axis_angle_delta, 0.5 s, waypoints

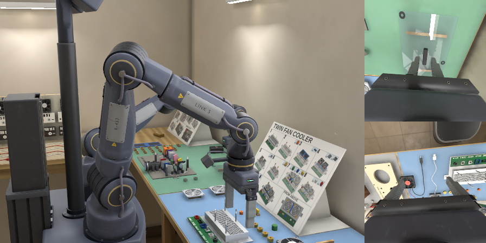R 360 -369 161, 0 0 -100, 0 100 0, 110. L 663 298 55, 0 0 -100, 100 1 0, 30. Base. Camera -62 -1230 605, 29 93 -21, 95 -30 0

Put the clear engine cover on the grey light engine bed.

right position: 0.0 0.0 0.0; rotation: -0.07 -1.00 -0.03 0.1
left position: -0.1 0.1 -2.3
base: 0.0 0.0 0.0
